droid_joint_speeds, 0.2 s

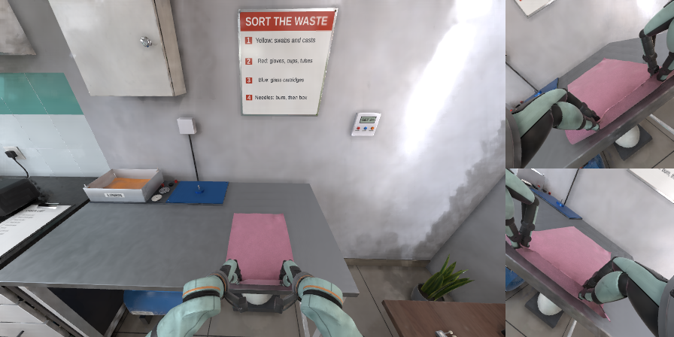R joints 5 12 -29 125 25 -92 65, 395 -82 33, 13 23 -96, 99 1 13, 0, tips 13 33 105, 16 41 105, 5 42 107. L joints 11 17 -36 123 25 -92 77, 394 56 32, 12 -26 -96, -99 1 -13, 0, tips 10 -35 106, 19 -42 105, 2 -42 107. Torso joints 333. Base. Head 1 27. Camera 107 2 599, 87 2 -50, 2 -100 0

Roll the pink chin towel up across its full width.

[0.44, -0.07, 0.20, -0.24, 0.94, -1.00, 0.49, 1.00, 0.000, 0.000, 0.000, 0.000, 0.000, 0.000, 0.000, 0.000, 0.000, 0.25, -0.29, 0.39, -0.24, 0.92, -0.83, 0.12, 1.00, 0.000, 0.000, 0.000, 0.000, 0.000, 0.000, 0.000, 0.000, 0.000, -0.002, 0.000, 0.000, 0.00, 0.00, 0.00]
